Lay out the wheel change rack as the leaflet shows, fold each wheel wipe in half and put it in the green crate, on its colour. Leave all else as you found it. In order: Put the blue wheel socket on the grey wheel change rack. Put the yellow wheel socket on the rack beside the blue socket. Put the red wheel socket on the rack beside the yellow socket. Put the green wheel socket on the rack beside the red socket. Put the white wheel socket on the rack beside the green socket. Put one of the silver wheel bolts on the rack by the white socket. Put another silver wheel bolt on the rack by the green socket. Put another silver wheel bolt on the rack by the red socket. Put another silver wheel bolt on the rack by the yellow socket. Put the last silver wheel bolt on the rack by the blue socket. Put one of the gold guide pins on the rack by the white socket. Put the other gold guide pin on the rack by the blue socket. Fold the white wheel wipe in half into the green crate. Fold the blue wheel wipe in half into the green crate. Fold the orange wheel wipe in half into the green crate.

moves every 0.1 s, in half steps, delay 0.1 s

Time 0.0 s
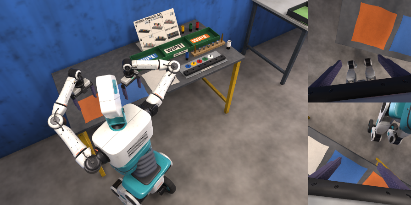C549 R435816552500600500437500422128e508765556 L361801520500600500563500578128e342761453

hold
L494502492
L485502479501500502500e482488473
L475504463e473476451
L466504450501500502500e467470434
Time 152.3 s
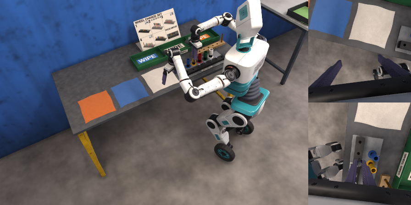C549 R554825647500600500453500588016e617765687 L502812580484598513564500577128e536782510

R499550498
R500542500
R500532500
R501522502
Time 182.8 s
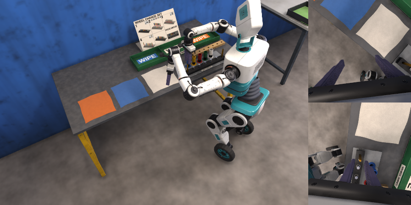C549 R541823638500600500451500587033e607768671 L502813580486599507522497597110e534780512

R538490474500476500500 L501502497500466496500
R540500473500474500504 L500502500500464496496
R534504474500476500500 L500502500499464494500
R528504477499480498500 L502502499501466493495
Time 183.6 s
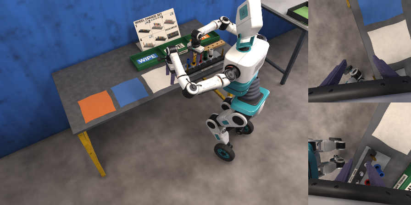C549 R554821628500600500428500569048e610765676 L502814580492600501468496595093e533778515

L502502499502466495500
R500500500 L502502499502466495496
L502502499500464496500
R500500500500500500505 L502502499500464496496
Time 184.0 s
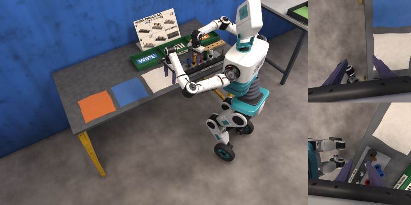C549 R554821628500600500428500569053e610765676 L503814579496600500443497582085e533778516

R500500500500500500497 L503502501500466496500
L503502501501466497497
L503502501501464497500
L503502501501464497497
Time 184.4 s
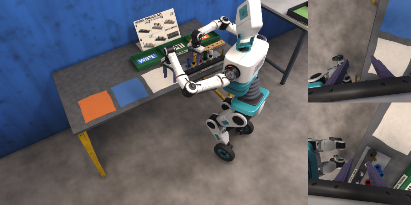C549 R554821628500600500428500569050e610765676 L503815580499600500423499563078e532778517

L502502504501466497500
L503500505500466500497
L504500504500464500500
L505500502500464500500
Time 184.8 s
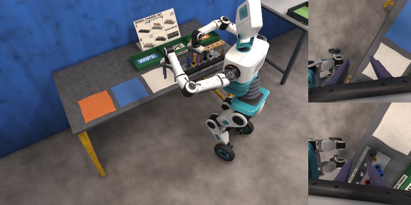C549 R554821628500600500428500569050e610765676 L504815580500600500408500540072e532778518

L505500502500464500500
L505500502500464500495e504492498
L504500503500466500500
R500500500 L504500504500466500497
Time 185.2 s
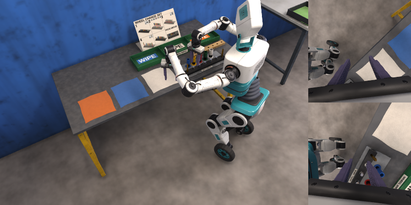C549 R554821628500600500428500569050e610765676 L505815581500600500401500513067e532777517

L504502504500464500500
L504500504500464500497
L504500504500464500500
L506500504500466500500
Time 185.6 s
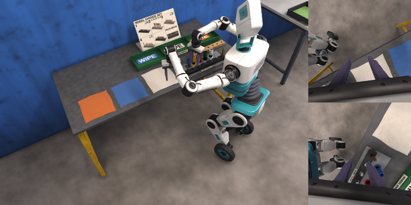C549 R554821628500600500428500569050e610765676 L506815582500600500401500485061e532777518

L505500502500466500500
L504500503500464500495
L504500504500464500500
L506500504500464500497
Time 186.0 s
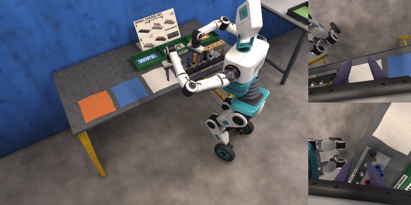C549 R554821628500600500428500569050e610765676 L507815582500600500409500458056e532777518

L506500504500464500500
L504500503500466500500
L504502503500466500500
L506502504500464500497e503494496
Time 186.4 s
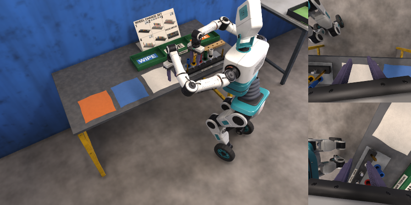C549 R554821628500600500428500569050e610765676 L508815583500600500424500435053e532777518

L506502504500464500507
L505502506500464500500
L505504506500464500500
L507504505500466500500
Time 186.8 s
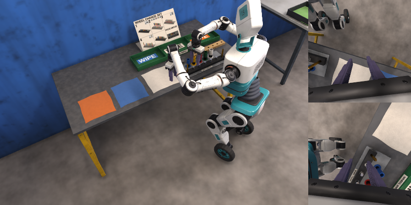C549 R554821628500600500428500569050e610765676 L509816584500600500445500416050e532776518

L507502505500466500500
L505502506500464500500
L505504506500464500500
L507506505500464500500
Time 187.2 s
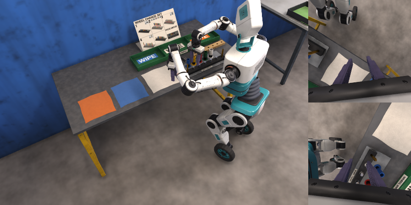C549 R554821628500600500428500569050e610765676 L511816586500600500470500405050e532775519

L509504504500464500500
L508504503500464500500
L506504504501466502500
L505504506500466500500e504492498
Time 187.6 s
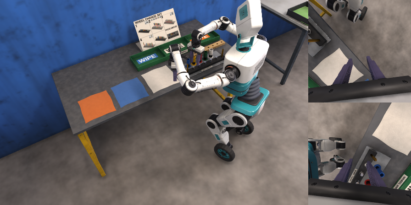C549 R554821628500600500428500569050e610765676 L512818586500600500497500400050e532776519

L506504508502464499500
L508502507500464500500
L507504505500464500500
L505504506500464500500
